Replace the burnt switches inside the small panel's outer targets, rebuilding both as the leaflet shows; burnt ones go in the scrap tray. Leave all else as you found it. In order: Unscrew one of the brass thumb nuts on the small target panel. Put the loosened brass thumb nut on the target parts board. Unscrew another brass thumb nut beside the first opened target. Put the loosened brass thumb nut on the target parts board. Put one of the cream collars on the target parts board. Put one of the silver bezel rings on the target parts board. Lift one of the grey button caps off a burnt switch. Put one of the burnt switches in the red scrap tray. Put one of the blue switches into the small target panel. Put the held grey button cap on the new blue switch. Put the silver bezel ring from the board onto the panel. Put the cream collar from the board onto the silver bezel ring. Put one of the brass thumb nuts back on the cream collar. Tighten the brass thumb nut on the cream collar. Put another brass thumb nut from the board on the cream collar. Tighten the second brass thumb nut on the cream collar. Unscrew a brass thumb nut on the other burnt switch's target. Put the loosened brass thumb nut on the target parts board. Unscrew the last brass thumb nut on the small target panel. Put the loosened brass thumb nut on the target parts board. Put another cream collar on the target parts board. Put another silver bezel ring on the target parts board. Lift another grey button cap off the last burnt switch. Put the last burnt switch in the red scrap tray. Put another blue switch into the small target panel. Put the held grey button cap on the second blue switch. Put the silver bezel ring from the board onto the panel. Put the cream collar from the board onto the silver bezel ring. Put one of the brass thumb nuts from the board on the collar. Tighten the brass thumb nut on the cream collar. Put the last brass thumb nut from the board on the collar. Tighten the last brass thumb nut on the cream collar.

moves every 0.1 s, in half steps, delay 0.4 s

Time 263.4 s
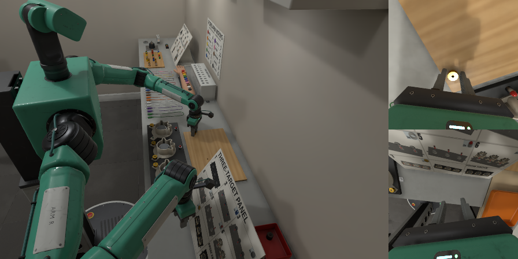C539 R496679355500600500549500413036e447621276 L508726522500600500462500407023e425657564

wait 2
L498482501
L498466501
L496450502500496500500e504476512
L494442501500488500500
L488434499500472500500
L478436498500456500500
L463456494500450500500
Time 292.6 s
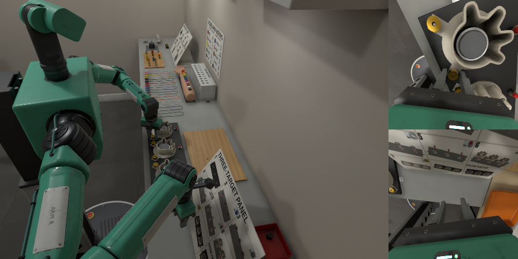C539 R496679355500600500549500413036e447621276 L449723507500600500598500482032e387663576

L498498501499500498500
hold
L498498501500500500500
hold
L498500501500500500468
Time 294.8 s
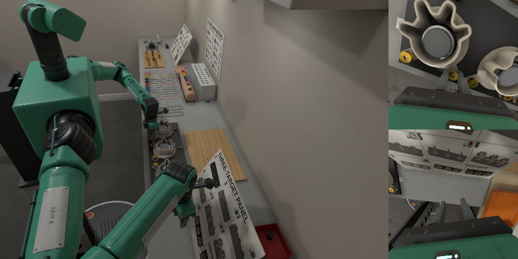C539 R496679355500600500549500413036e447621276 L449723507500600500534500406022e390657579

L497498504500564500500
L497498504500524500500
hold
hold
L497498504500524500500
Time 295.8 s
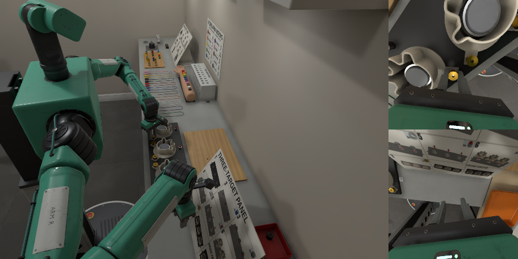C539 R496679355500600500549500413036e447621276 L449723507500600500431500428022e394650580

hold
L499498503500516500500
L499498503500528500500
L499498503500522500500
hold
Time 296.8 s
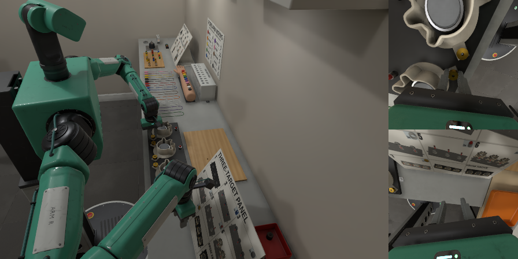C539 R496679355500600500549500413036e447621276 L449723507500600500407499463022e396648581

hold
L500498500499518498500
L500496500499530498500e508488503
L500496500500524500500
hold
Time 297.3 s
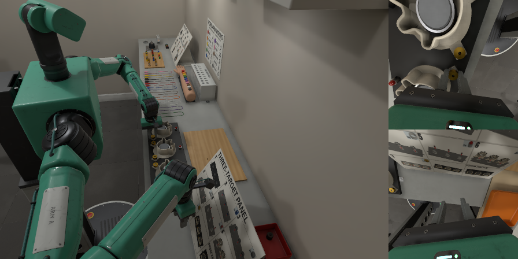C539 R496679355500600500549500413036e447621276 L449723507499600500404500474022e396648581

hold
hold
L500496500499504498515
L500496500499502498509
L497498499500502500500
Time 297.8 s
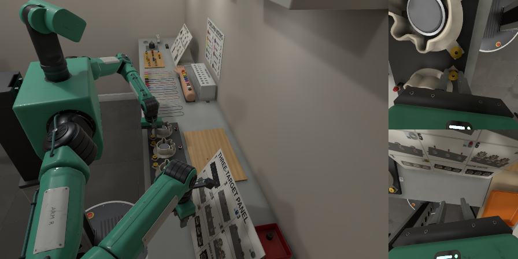C539 R496679355500600500549500413036e447621276 L449723507499600500401499486023e397646581

hold
hold
hold
L496484502
L496468502
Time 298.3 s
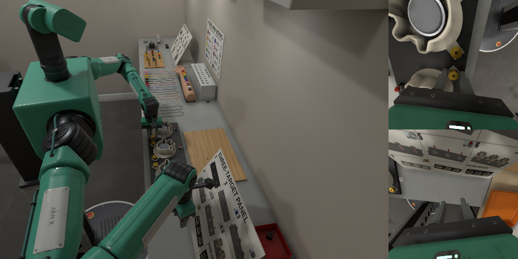C539 R496679355500600500549500413036e447621276 L449723507500600500401500487032e397646581

L498452501
L501442497500504500500
L504438487500526500500
L505446470500550500500
L507466458500562500500
L508484451500566500500
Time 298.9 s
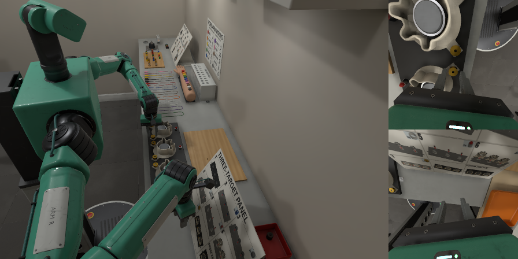C539 R496679355500600500549500413036e447621276 L449716507500600500401500488032e397642583

L506496452500566500500e560496478
L506498454500566500500
L506498456500566500500
L509500457500566500500
L510500459500566500500
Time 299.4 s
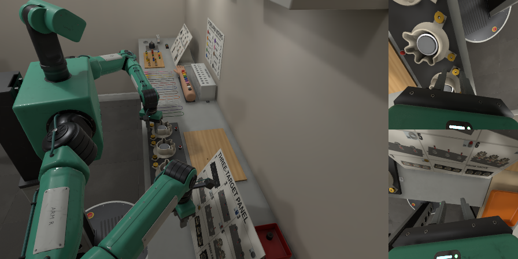C539 R496679355500600500549500413036e447621276 L451706498500600500407500536032e410640579

L507502458498566501500
L506500459498566501500
L504498460499566498500
L505500461499568498500
L505502461500566500500
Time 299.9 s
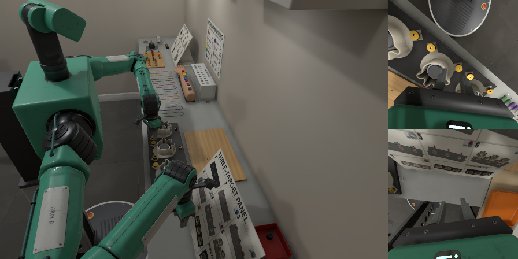C539 R496679355500600500549500413036e447621276 L453706487500600501440499580032e422640573

L506500459500566500500
L506500459500566500500
L506498459499566498500
L506496459497566499500
L506498456500566500500
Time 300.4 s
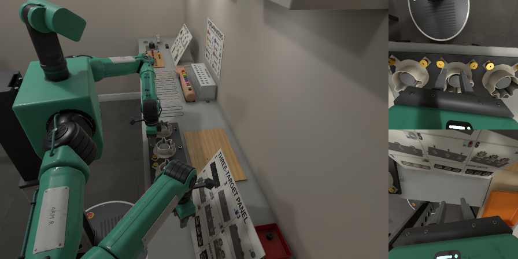C539 R496679355500600500549500413036e447621276 L455707476500600500499500600032e434638565

L510500454500566500500
L510506450500566500500
L510516450500564500500
L506534463500552500500
L501548481497536499500
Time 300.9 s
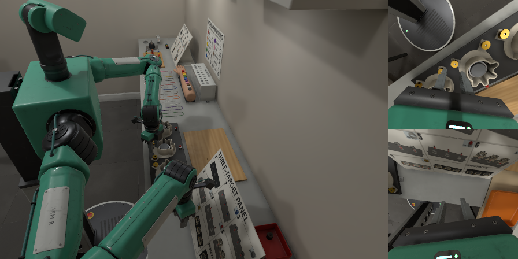C539 R496679355500600500549500413036e447621276 L458707463500600501562500578032e449635552

L496546493497518499500
L496532497
L498514501500500500500
hold
hold
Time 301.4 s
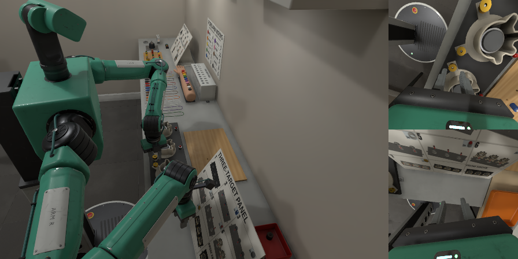C539 R497679354500600500549500413036e447621276 L460714454500600500590500544032e455636544

hold
L498508501
L498518501
L496524500
L496522500
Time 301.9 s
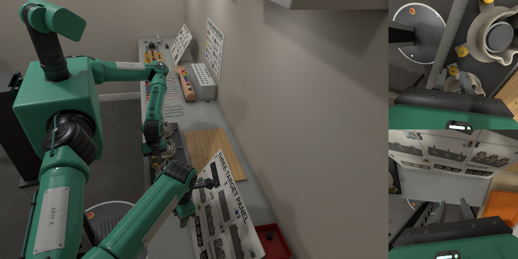C539 R496679355500600500549500413036e447621276 L460718453500600500591500541032e455639543

L496514502
hold
hold
hold
L498498501500500500468
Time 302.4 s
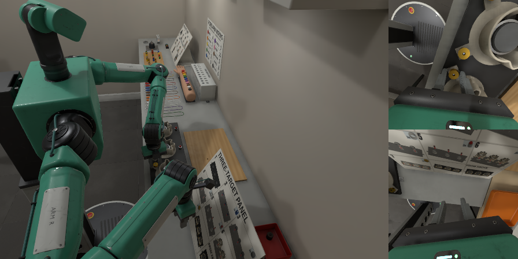C539 R496679355500600500549500413036e447621276 L460723453500600500591500541032e454642542

hold
hold
hold
hold
hold
hold
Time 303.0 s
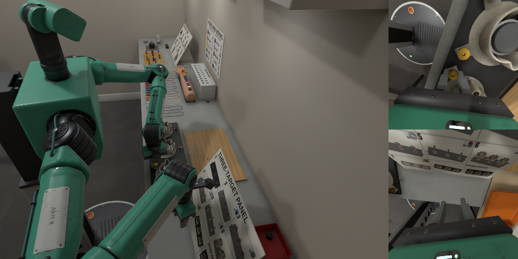C539 R496679355500600500549500413036e447621276 L460724453500600500591500542023e454642542

L496498500500456500500
L496498500500414500500
L496498502500396500500
L494498501500392500500
L494498501500392500500
L494498501500392500500
L494498501500394500500
L494498501500392500500
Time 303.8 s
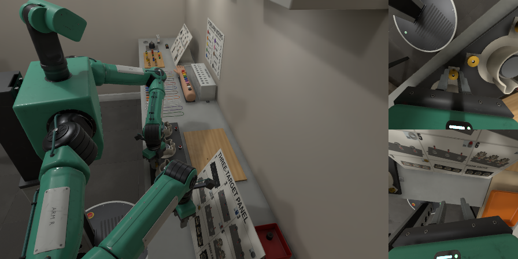C539 R496679355500600500549500413036e447621276 L460723454500600500543500590022e450650544

L496498500500394500500
L496498500500394500500
L495498498500394500500
L495498498500392500500
L495498498500392500500
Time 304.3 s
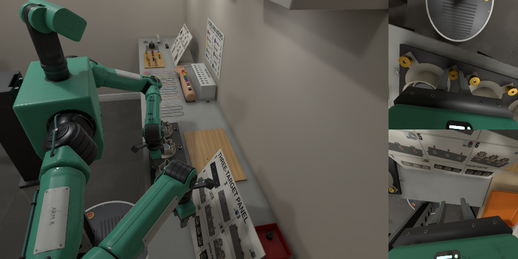C539 R497679355500600500549500413036e447621276 L460723454500600500457500590022e444660545

L495498498498394501500
L495498498497394499500
L496498497499392498500
L496498497500392500500
L496498497500392500500e483526489
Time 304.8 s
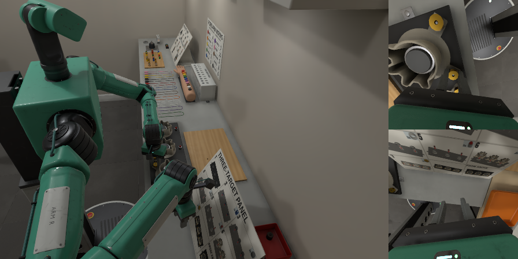C539 R496679355500600500549500413036e447621276 L460723454500600501401500515022e435673543

L496498497499392498500e499504498
L496498497499394498500e501500502
L497498499499394498500e500502500
L497498499499394498500e503496501
L497498499500394500500e496504497
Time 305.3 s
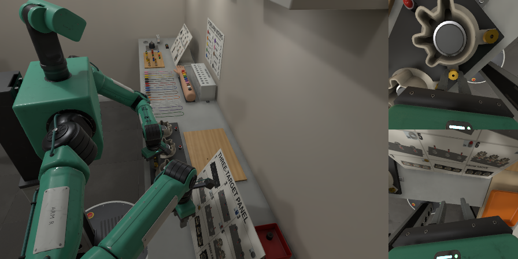C539 R496679355500600500549500413036e447621276 L460723454500600501433500426022e427685539

L496498497500394500500e495506496
L497498499499392498500e502502499
L497496499499394498500e504496503
L497496499500394500500e494506497
L496498502500400500500e480522488
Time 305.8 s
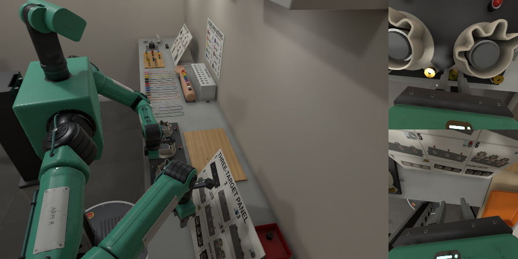C539 R496679355500600500549500413036e447621276 L460723453500600500524500403022e427685539

L496498502500438500500
L496498502500476500500
hold
hold
L496498502500502500515
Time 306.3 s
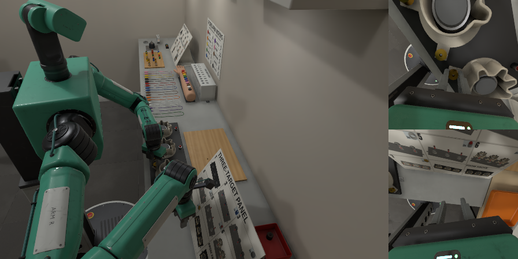C539 R496679355500600500549500413036e447621276 L460723453500600500592500461022e425687537

L496498502500502500510
hold
L498498501
hold
hold
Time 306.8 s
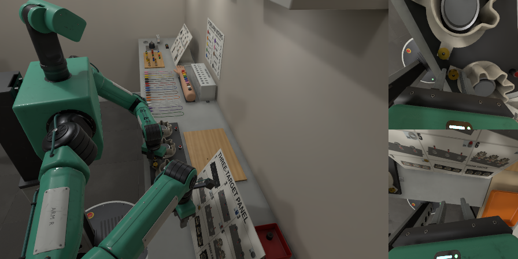C539 R496679355500600500549500413036e447621276 L460723453500600500594500465037e424689537

hold
hold
L498498501500544500500
L498498501500588500500
L500498500500604500500e542448525
L498498501498606501500e542446523
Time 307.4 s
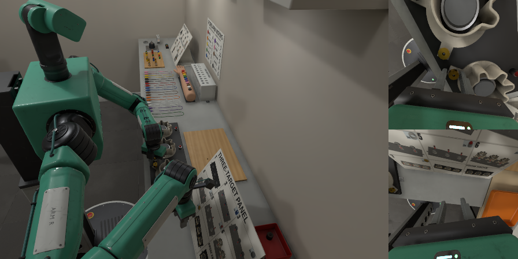C539 R496679355500600500549500413036e447621276 L460723453500600500594500465032e424688537

L496498502498606501500e538448521
L496498502500606500500e535450516
L498498501500604500500e535452511
L498500501500606500500e534452509
L498500501498606501500e531452507
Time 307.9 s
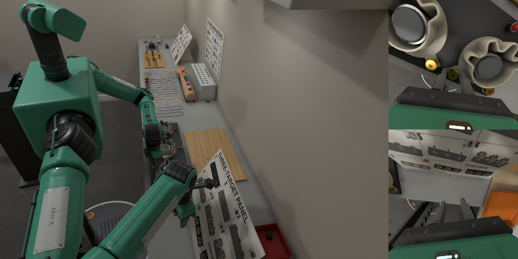C539 R496679355500600500549500413036e447621276 L460723453500600500539500408032e432679541

L498498501498606501500e530450505
L498498501500604500500e530452502
L498498501500606500500e531452499
L498498501500604500500e529454499
L498498501500606500500e527452495
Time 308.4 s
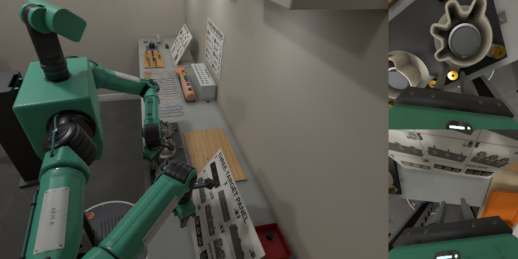C539 R496679355500600500549500413036e447621276 L460723453500600500446500416032e441666544

L498498501500606500500e526454493
L498498501500606500500e526454493
L498498501500604500500e525454492
L498496501500606500500
L498498501500606500500
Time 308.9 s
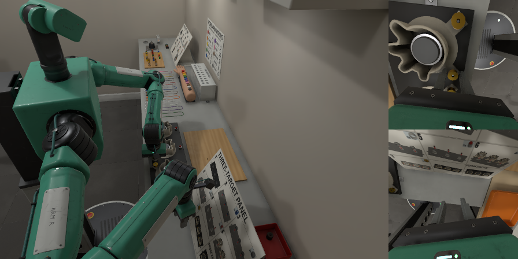C539 R496679355500600500549500413036e447621276 L460723453500600500400500499032e448653544

L498498501500604500500
L496498502500604500500
L496498502498606501500
L498500501498606501500
L498500501500606500500e521452480
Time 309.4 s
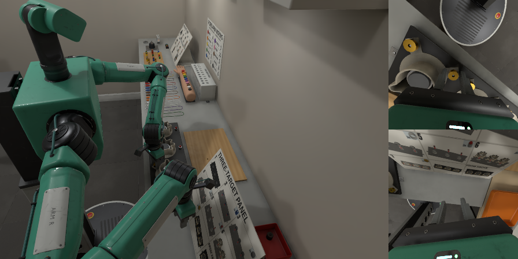C539 R496679355500600500549500413036e447621276 L460723453500600501443500582032e455641542

L497498499499606498500e521450476
L497498499500606500500e518456477
L498498501500604500500e515460477
L498498501500598500500
L496498502500562500500
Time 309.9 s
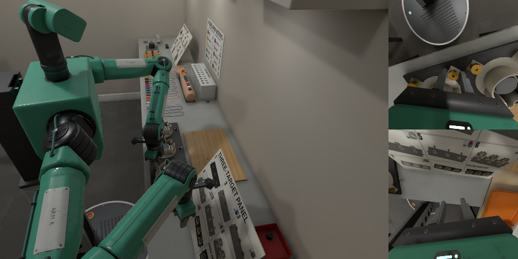C539 R496679355500600500549500413036e447621276 L460723454500600500537500593032e460629538

L498498501500522500500
hold
hold
L496500502500500500468
hold
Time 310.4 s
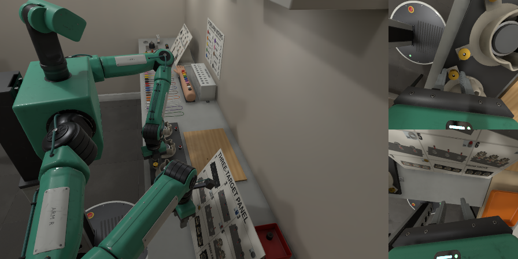C539 R496679355500600500549500413036e447621276 L460723453500600500591500542032e464619532

hold
hold
hold
hold
L496498500500456500500
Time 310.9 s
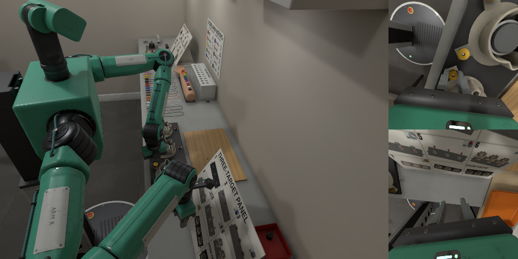C539 R496679355500600500549500413036e447621276 L460723454500600500591500541022e464619532

L496498500500412500500
L496498500500396500500
L496498500500394500500
L496498500499392498500
L496498500499392498500
L496498500500392500500
L496498500498392501500
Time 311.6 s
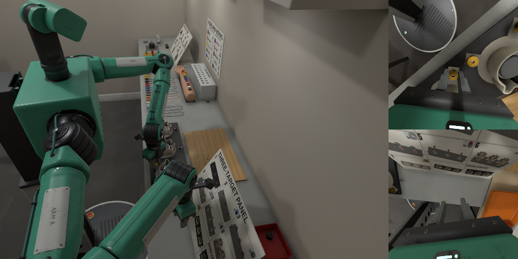C539 R497679355500600500549500413036e447621276 L460723454500600501552500585022e462625535

L496498500498392501500e481542515
L496498500500392500500
L496498500500392500500
L496496500500394500500
L495498498500392500500
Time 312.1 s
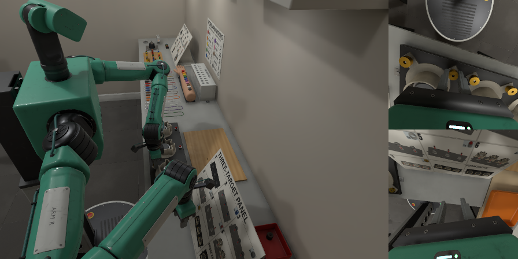C539 R496679355500600500549500413036e447621276 L460723454500600500458500591022e457637541

L496498497500392500500
L496498497500394500500
L497498499499394498500e473544505
L497498499499394498500e472542503
L496498500499392498500e471546501
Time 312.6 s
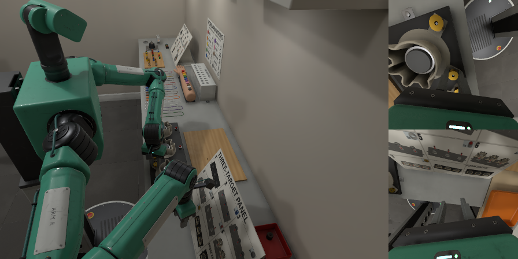C539 R496679355500600500549500413036e447621276 L460723454500600501400500505022e450651544

L496498500499392498500e470550500
L496498500499392498500e470550498
L497498499499394498500e468548494
L498498501499394498500e467548492
L498498501500392500500e464550492
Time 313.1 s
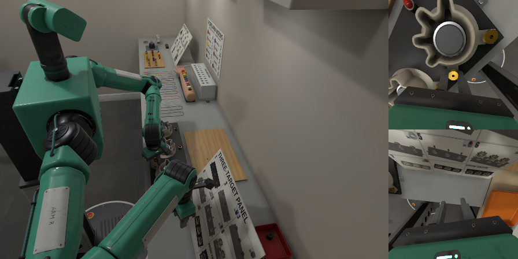C539 R496679355500600500549500413036e447621276 L460723454500600501432500426022e444661544

L498498501500392500500e462552488
L498498501499392498500e463550485
L498498501499392498500e462550484
L496498502500394500500e462550479
L496498502500400500500e463546476
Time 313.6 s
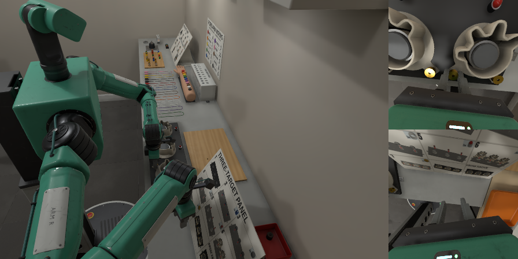C539 R496679355500600500549500413036e447621276 L460723454500600500523500403022e435674543

L496498502500436500500
hold
hold
hold
L496498502500500500515
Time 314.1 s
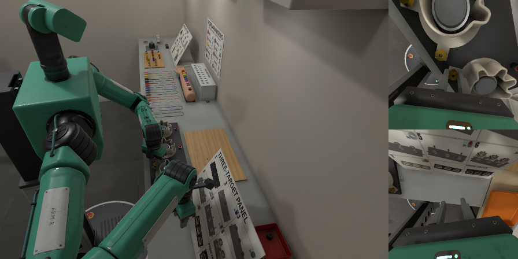C539 R496679355500600500549500413036e447621276 L460723454500600500592500461022e426687538

L496498502500500500510
hold
hold
hold
hold
L498498501499544498500
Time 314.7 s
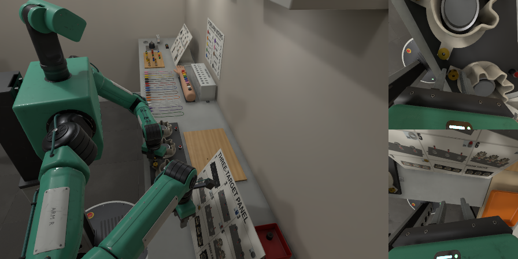C539 R496679355500600500549500413036e447621276 L460723454500600500594500465032e424688537

L497498499499588498500
L498498501500604500500e543448523
L498498501500606500500e545444522
L498498501500606500500
L498498501498606501500
L498498501499604503500
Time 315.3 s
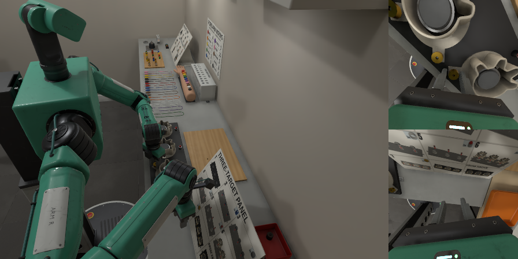C539 R496679355500600500549500413036e447621276 L460723453500600500572500431032e427684539

L498498501500606500500
L497498499500606500500e534448505
L497498499500606500500e536446504
L498498501500606500500e533448503
L496496502500606500500e530452500
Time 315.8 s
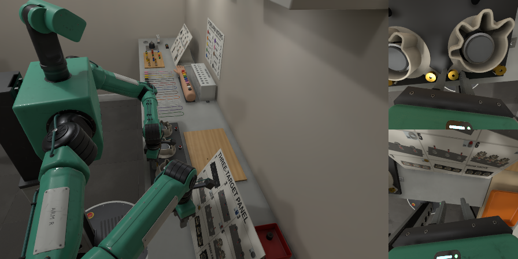C539 R496679355500600500549500413036e447621276 L460723454500600500483500402032e437671544

L498496501500606500500e529452499
L498498501500606500500e528452497
L498498501500604500500
L498498501500606500500
L498498501500606500500
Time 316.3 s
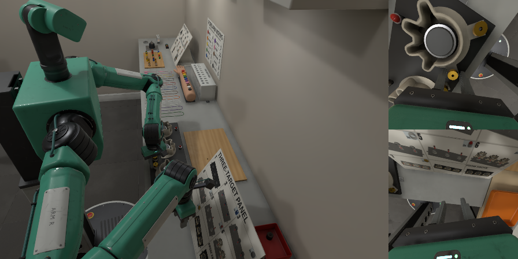C539 R496679355500600500549500413036e447621276 L460723453500600500408500461032e446657545

L498498501500604500500
L496498502500606500500
L499500503500606500500
L498500501500606500500e523450484
L498498501500606500500
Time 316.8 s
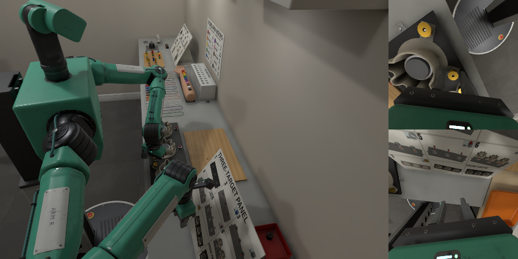C539 R496679355500600500549500413036e447621276 L460723453500600500416500554032e453645543

L498498501500606500500
L496500500500606500500
L496500502500604500500
L498498501498606501500
L498498501498606501500
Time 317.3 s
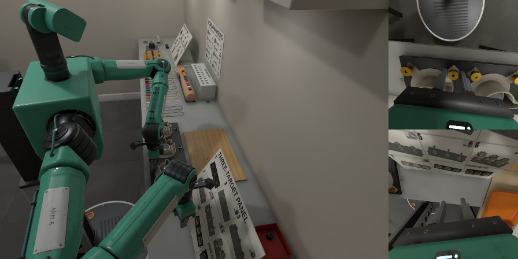C539 R496679355500600500549500413036e447621276 L460723454500600500498500600032e458633539

L496498502500598500500
L496498502500562500500
L498498501500522500500
hold
hold
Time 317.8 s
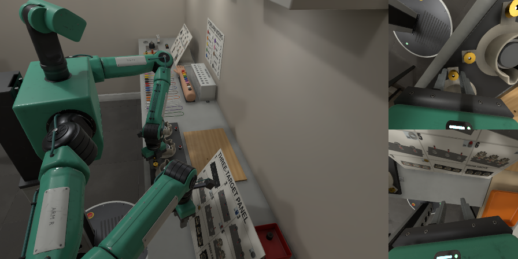C539 R496679355500600500549500413036e447621276 L460723454500600500587500550032e463620533

L498498501500500500468
hold
hold
hold
hold
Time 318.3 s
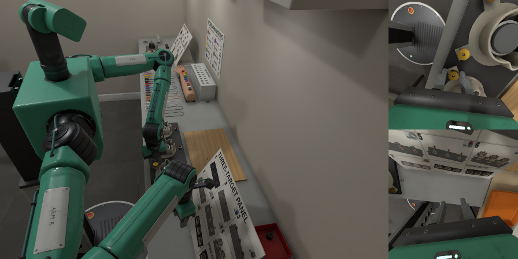C539 R496679355500600500549500413036e447621276 L460723454500600500591500541032e464619532

hold
hold
L496498500
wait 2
L493498499500456500500
L493498499500412500500
L495498498500394500500
L496498500500394500500
L496498500500394500500
L496498500500392500500
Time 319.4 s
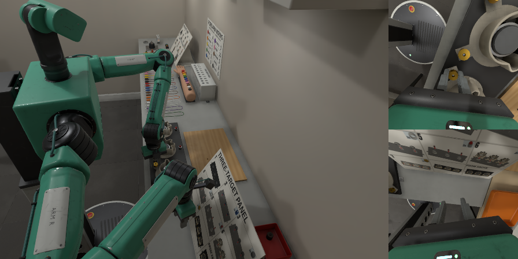C539 R497679355500600500549500413036e447621276 L460723454500600500586500552022e463620533

L496498500500392500500
L496498500500392500500e482540514
L496498500500392500500
L496498500500392500500
L496498500500392500500
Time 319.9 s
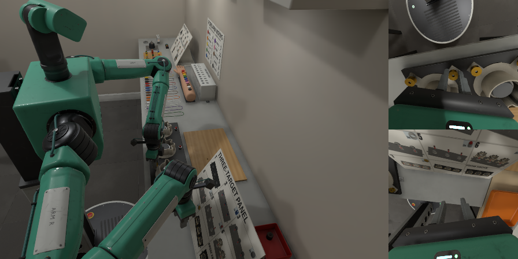C539 R496679355500600500549500413036e447621276 L460723454500600500506500600022e459632539

L496498500500394500500
L496498500500392500500
L496498500500392500500
L496498500500394500500e478544505
L496498500500392500500e477542503
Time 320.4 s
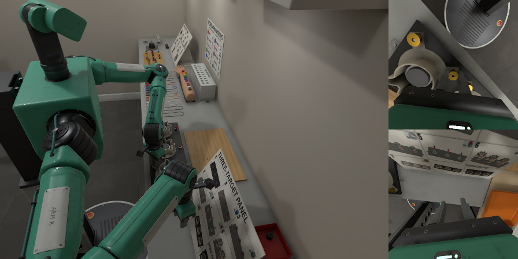C539 R496679355500600500549500413036e447620276 L460723453500600500415500552022e452646543

L496498500500392500500e474546502
L496498500500392500500e472548499
L496498500500392500500e471550497
L494498501500394500500e469550496
L494498501500394500500e468550494
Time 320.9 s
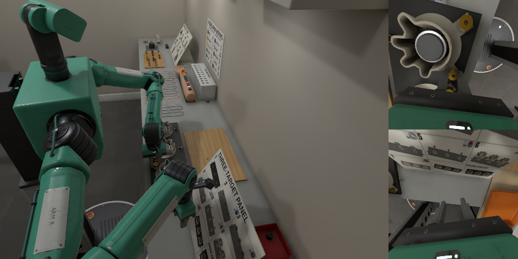C539 R496679355500600500549500413036e447621276 L460723453500600500406500467022e447655545

L494498501500394500500e469548492
L494498501500392500500e468550490
L496498500500392500500e466550486
L496498500500392500500e462550484
L495498498500392500500e463550481
